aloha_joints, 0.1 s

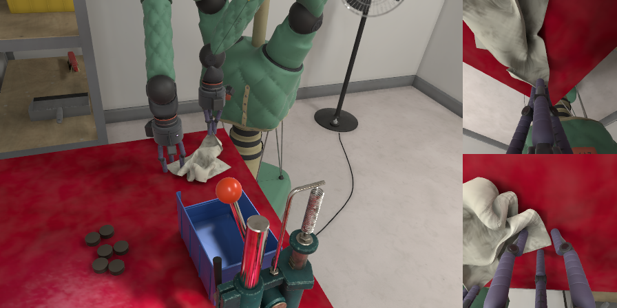R joints -11 58 10 78 -22 40 138, 588 -7 734, -2 10 -100, 95 -32 -5, 45. L joints -21 23 43 99 -54 31 85, 416 32 768, 8 7 -99, 26 -96 -5, 4. Torso joints 156. Camera 1326 480 1442, -74 -30 -60, -42 90 7
[-0.364, 0.401, 0.743, 1.727, -0.936, 0.538, 1.490, 0.04, -0.196, 1.017, 0.173, 1.361, -0.387, 0.694, 2.408, 0.44, 0.156]

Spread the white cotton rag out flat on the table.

[-0.363, 0.404, 0.741, 1.725, -0.934, 0.539, 1.487, 0.06, -0.193, 1.024, 0.174, 1.356, -0.388, 0.692, 2.404, 0.16, 0.155]
